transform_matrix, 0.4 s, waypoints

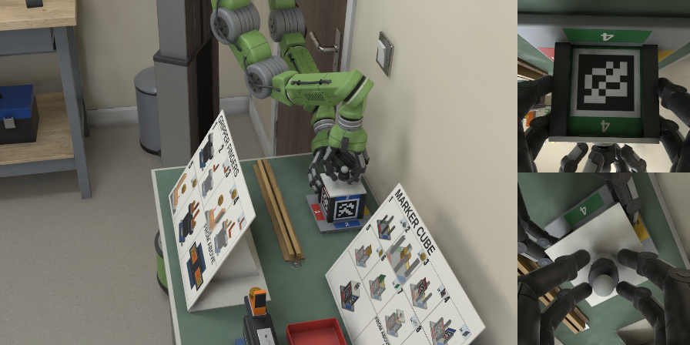R 486 -428 931, 0 0 -100, 100 -1 0, 24, tips 19 -20 146, 18 20 146, -18 20 147, -18 -20 146. L 466 -396 869, 42 -75 -50, 87 49 0, 91, tips 18 55 148, 18 -52 147, -18 -48 147, -18 50 147. Base. Camera 697 -1882 2025, -23 76 -60, 95 30 2
right matrix: 0.011 1.000 -0.001 0.486 1.000 -0.011 0.002 -0.428 0.002 -0.001 -1.000 0.931; gripper: 0.024; thumb: 0.019 -0.020 0.146; index: 0.018 0.020 0.146; middle: -0.018 0.020 0.147; ring: -0.018 -0.020 0.146
left matrix: -0.246 0.872 0.424 0.466 0.438 0.490 -0.753 -0.396 -0.865 0.000 -0.502 0.869; gripper: 0.091; thumb: 0.018 0.055 0.148; index: 0.018 -0.052 0.147; middle: -0.018 -0.048 0.147; ring: -0.018 0.050 0.147
base: 0.000 0.000 0.000

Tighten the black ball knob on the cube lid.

right matrix: -0.744 0.668 -0.005 0.486 0.668 0.744 0.002 -0.428 0.005 -0.002 -1.000 0.931; gripper: 0.025; index: 0.018 0.021 0.146
left matrix: -0.243 0.872 0.424 0.466 0.438 0.489 -0.754 -0.396 -0.865 0.002 -0.501 0.869; gripper: 0.076; thumb: 0.018 0.045 0.148; index: 0.018 -0.031 0.147; middle: -0.018 -0.031 0.146; ring: -0.018 0.031 0.146
